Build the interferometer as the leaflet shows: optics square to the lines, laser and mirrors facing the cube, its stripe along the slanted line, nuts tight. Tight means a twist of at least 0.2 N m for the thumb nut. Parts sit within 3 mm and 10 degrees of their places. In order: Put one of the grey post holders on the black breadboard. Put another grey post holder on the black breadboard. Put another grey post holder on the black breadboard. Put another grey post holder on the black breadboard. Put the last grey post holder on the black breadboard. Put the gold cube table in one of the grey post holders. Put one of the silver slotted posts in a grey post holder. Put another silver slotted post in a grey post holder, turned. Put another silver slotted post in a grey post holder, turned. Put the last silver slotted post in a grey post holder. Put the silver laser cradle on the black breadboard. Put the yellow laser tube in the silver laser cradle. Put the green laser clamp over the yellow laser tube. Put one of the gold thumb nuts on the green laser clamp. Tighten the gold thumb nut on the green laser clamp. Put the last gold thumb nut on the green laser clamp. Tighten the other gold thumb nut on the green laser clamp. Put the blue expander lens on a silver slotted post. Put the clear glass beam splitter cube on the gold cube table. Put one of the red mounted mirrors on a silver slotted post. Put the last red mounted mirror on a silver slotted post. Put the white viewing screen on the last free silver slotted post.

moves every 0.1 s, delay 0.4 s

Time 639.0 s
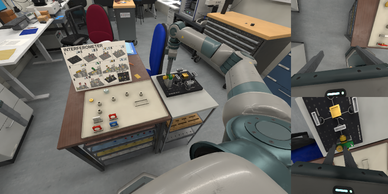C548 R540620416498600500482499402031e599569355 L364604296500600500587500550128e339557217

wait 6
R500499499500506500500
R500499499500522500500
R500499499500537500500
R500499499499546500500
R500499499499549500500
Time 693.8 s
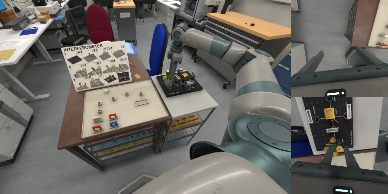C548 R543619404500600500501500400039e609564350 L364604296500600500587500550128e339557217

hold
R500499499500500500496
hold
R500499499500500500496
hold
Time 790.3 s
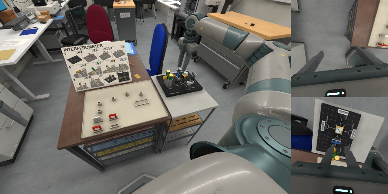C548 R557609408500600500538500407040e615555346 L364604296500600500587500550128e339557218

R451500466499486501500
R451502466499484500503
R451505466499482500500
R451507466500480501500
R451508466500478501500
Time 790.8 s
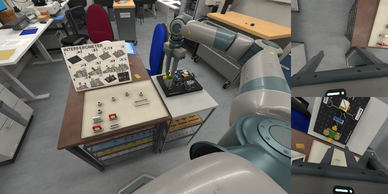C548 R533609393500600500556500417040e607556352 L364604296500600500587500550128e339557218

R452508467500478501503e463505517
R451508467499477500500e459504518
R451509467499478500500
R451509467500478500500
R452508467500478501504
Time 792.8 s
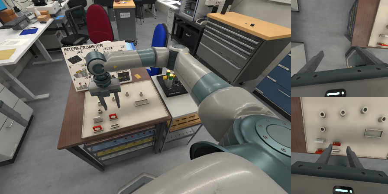C548 R454626340501600500597499526056e535566368 L364604296500600500587500550128e340557218

hold
hold
R501499500
hold
hold
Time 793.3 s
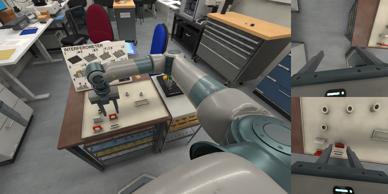C548 R452635338500600500596500529056e532572366 L364604296500600500587500550128e340557217

hold
hold
R502499501
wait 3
R501502499
R502506498
R502511498
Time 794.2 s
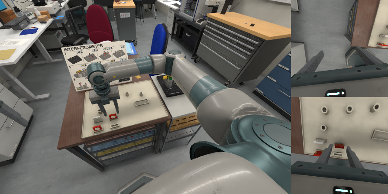C548 R452635339500600500596500528056e533572366 L364604296500600500587500550128e340557217

R502514498
R501514499
R501513499
R501510500
R501508499
hold
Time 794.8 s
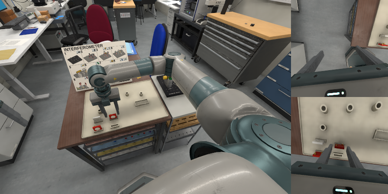C548 R452639338500600500596500528056e533574366 L364604296500600500587500550128e340557217

hold
hold
hold
R501499500500500500460
R501499500500500500460
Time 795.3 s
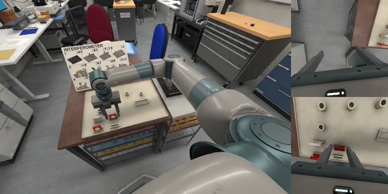C548 R452643338500600500596500528056e533577365 L364604296500600500587500550128e340557217

R501499500500500500460
hold
hold
hold
R501492500
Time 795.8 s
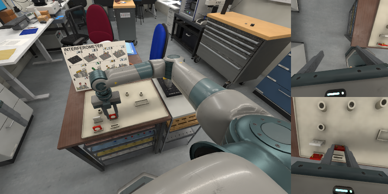C548 R452643338500600500596500528039e533577365 L364604296500600500587500550128e340557217

R501483500
R501470500
R502460500
R507455504
R513455508
R524463518
R534473526
R541481533
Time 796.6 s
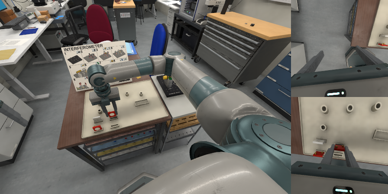C548 R452635338500600500596500528039e533572366 L364604296500600500587500550128e340557217

R544484536
R545485537
R545486537
R545486537
R544486536
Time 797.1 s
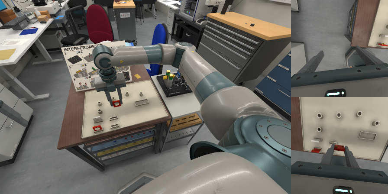C548 R462621347500600500596500528039e544563369 L364604296500600500587500550128e340557218

R544485536
R544485536
R544484536
R544484536e535489491
R544484537
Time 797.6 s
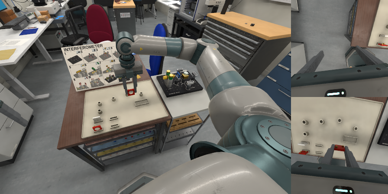C548 R481615362500600500596500529039e565560368 L364604296500600500587500550128e339557217

R544485537
R544485537
R544487537
R544490537
R544494538
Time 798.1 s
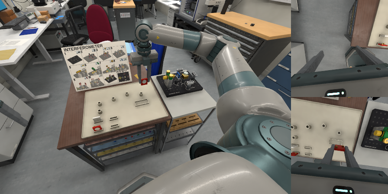C548 R499609378500600500596500529039e582556364 L364604296500600500587500550128e339557217

R545497538
R545498538501501499500
R545499538
R545499538
R545499537501501500500
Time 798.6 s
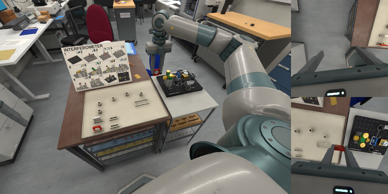C548 R518604395500600499596501529039e594554359 L364604296500600500587500550128e339557217

R546500537
R545500536e503496499
R545500537e499495502
R544499537501501499500
R544499537
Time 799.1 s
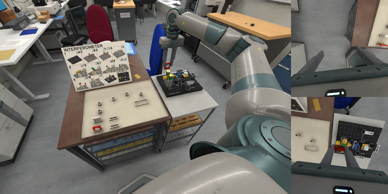C548 R537604411500600499596500528039e600554356 L364604296500600500587500550128e339557217

R542501536
R538506533
R527519524
R516530514
R507537505
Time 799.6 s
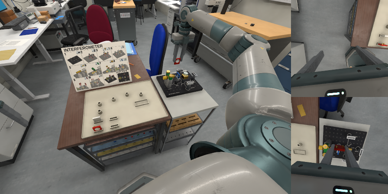C548 R557605428499600499596501526039e600553356 L364604296500600500587500550128e339557217

R502536501
R500529499
R499521498
R499512498
hold
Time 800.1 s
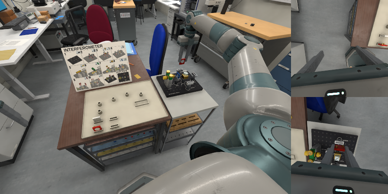C548 R568616438500600500596500526039e597556358 L364604296500600500587500550128e339557217

hold
hold
hold
hold
hold
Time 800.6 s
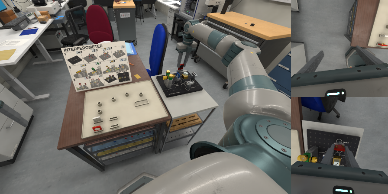C548 R568623437500600500596500526039e597559357 L364604296500600500587500550128e339557217

R499498498
hold
R499498498
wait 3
R499498499
hold
hold
R499499499
R499500499
R500501499
R500501499
R500501499
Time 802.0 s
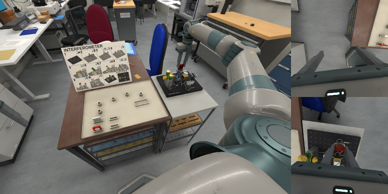C548 R567623437500600500596500526039e597559357 L364604296500600500587500550128e339557217

R499501499
R500502499
R500502499
R500502498
R500501498
